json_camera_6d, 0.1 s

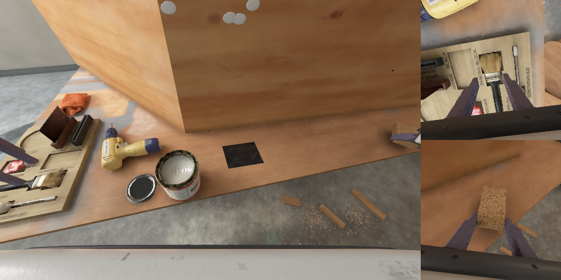R 742 5 526, 43 -6 90, 82 45 -36, 61. L -536 88 403, -1 60 80, 18 79 -59, 56. Base. Head 0 51. Camera 1365, 0 -62 -78
{"right": {"position": [0.742, 0.005, 0.526], "rotation": [0.386, -0.890, -0.243, 0.818, 0.452, -0.356], "gripper": 0.061}, "left": {"position": [-0.536, 0.088, 0.403], "rotation": [0.983, -0.137, 0.121, 0.182, 0.786, -0.591], "gripper": 0.056}, "base": [0.000, 0.000, 0.000], "head": [0.000, 0.898]}

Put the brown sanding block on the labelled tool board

{"right": {"position": [0.719, -0.012, 0.505], "rotation": [0.335, -0.914, -0.228, 0.861, 0.396, -0.320], "gripper": 0.051}, "left": {"position": [-0.500, 0.059, 0.395], "rotation": [0.992, -0.082, 0.095, 0.120, 0.840, -0.530], "gripper": 0.087}, "base": [0.000, 0.000, 0.000], "head": [0.000, 0.898]}
